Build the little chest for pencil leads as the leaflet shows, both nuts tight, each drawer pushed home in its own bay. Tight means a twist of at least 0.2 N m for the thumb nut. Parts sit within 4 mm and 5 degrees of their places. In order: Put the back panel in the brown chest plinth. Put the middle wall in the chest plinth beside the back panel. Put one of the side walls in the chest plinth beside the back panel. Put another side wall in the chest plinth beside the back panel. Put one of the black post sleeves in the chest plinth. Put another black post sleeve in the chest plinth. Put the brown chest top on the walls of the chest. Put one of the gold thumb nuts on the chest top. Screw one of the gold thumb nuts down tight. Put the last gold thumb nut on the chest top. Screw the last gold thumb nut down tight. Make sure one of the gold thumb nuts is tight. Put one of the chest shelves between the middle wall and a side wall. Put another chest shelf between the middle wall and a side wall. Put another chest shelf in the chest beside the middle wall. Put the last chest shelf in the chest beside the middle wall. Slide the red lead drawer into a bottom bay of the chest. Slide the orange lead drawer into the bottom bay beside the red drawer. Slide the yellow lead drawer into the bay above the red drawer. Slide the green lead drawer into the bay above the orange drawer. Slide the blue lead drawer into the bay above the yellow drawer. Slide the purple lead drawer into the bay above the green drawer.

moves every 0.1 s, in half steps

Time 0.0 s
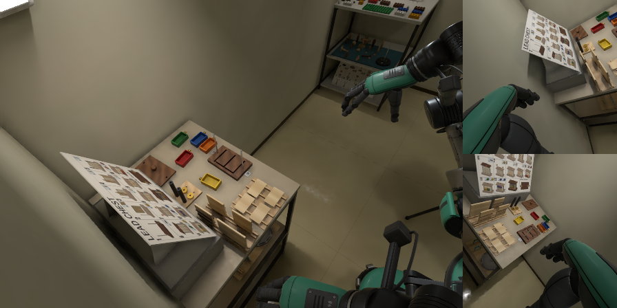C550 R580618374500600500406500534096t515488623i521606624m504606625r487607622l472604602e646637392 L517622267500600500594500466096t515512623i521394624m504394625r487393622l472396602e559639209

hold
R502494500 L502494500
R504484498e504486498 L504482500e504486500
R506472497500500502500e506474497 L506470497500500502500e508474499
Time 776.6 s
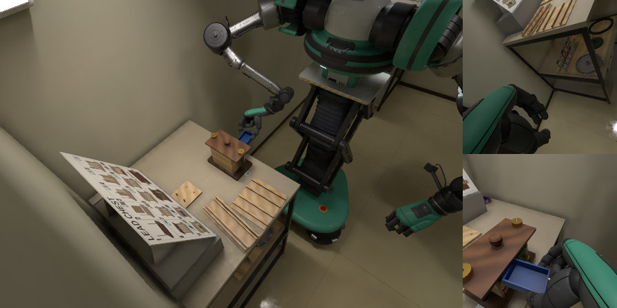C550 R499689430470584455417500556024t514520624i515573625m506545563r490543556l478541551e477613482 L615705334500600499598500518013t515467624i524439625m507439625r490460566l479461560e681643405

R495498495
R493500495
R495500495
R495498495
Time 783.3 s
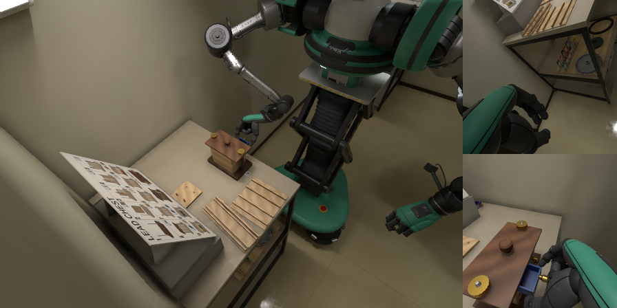C550 R496689423463583458426501567034t515513625i514581625m506544574r490540566l479539559e479610472 L615705334500600499598500518013t515467624i524439625m507439625r490460566l479461560e681643405

R514500518507498495500e499488494
R512500519508496497500
R510500519506498497500
R506502519
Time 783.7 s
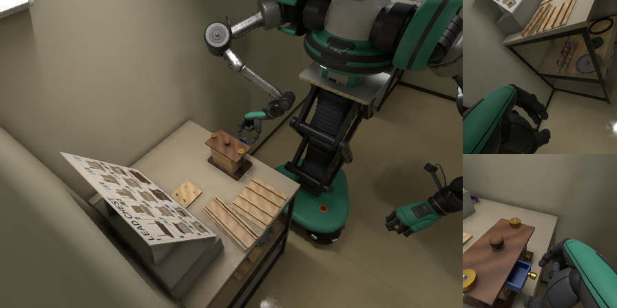C550 R499690427467586462425500566034t515513625i514581625m506544574r490540566l479539559e478609472 L615705334500600499598500518013t515467624i524439625m507439625r490460566l479461560e681643405

R502502516
R501500512
R501500508
R500500504
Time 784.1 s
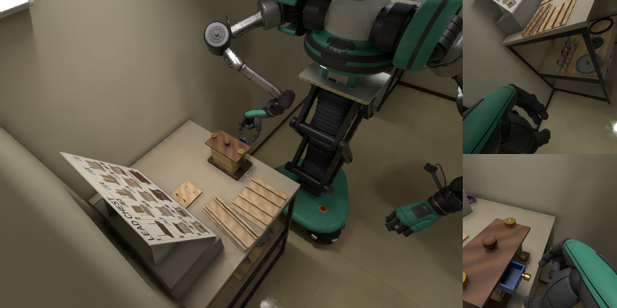C550 R499690430466586462425500566034t515513625i514581625m506544574r490540566l479539559e478609474 L615705334500600499598500518013t515467624i524439625m507439625r490460566l479461560e681643405

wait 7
R500500500t500502500i501498500
R500502500500498498500t500505500i501495500
Ri500495500
R500500500t500505500i500495500
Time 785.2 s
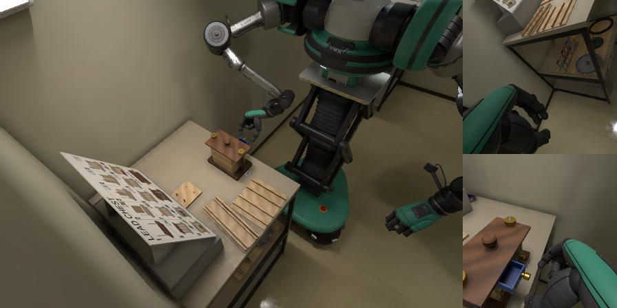C550 R499690430468587462424501566029t515516625i515577625m506544574r490540566l479539559e478609474 L615705334500600499598500518013t515467624i524439625m507439625r490460566l479461560e681643405

Rt500504500i500495500
Rt500504500i500495500
R498500498t500504500i500495500
R493502495t500505500i500495500
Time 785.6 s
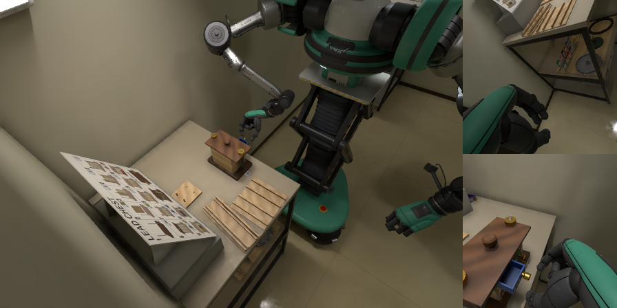C550 R499690430468587462424501566021t515521625i515571626m506544574r490540566l479539559e478609474 L615705334500600499598500518013t515467624i524439625m507439625r490460566l479461560e681643405

R491502491t500505500i500495500
R491500489t500505500i500495500
R490498487t500505500i500494500
R488498485t500505500i500494500
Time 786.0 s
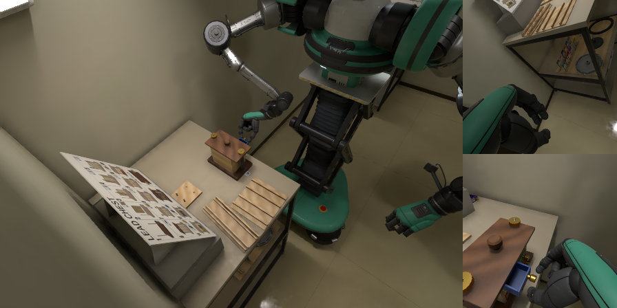C550 R497690427468587462424501566012t515527625i515565626m506544574r490540566l479539559e478608474 L615705334500600499598500518013t515467624i524439625m507439625r490460566l479461560e681643405

R488498485t499505500i500494500
R488498487t500505500i501494500
R488500487t500505500i501495500
R488500487t500505500
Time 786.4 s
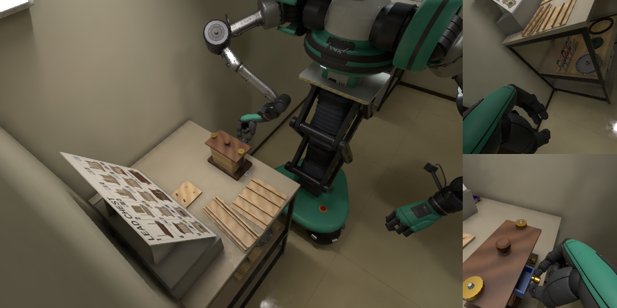C550 R494690424467587462425500566003t515533625i516559626m506544574r490540566l479539559e478607473 L615705334500600499598500518013t515467624i524439625m507439625r490460566l479461560e681643405

R491500489t500501499i500497499
R491500491t500507497i501490496m500500499r500501499l500500499
R493500493t501514495i502484494m500500497r500500497l500500498
R493498495t502518493i504481492l501500497
